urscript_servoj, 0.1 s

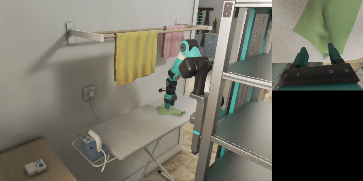R joints 15 35 125 0 20 -24, 590 -198 949, 0 -1 -100, 15 -99 0, 60. Torso joints 749. Camera -253 935 1627, 68 -63 -37, -68 -74 2
servoj([0.2614, 0.6103, 2.1747, 0.0058, 0.3566, -0.4146])
rq_move(92)
set_torso([0.749])

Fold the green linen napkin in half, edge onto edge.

servoj([0.1725, 0.6390, 2.0886, -0.0035, 0.4165, -0.3572])
